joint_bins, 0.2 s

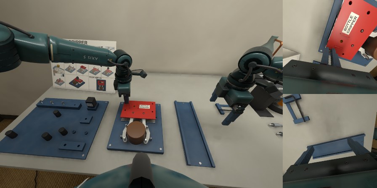R joints 94 69 -90 115 -87 93 -39, 400 -310 937, 0 0 -100, -100 9 0, 110. L joints 108 18 -120 86 -70 69 153, 498 72 892, 0 0 -100, -100 -6 0, 8. Torso joints 344. Base. Head 0 42. Camera 113 0 1279, 74 0 -67, 0 -100 0

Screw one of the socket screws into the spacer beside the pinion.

128 128 128 128 128 128 128 255 122 131 138 128 120 135 40 0 128 128 128 128 128 128
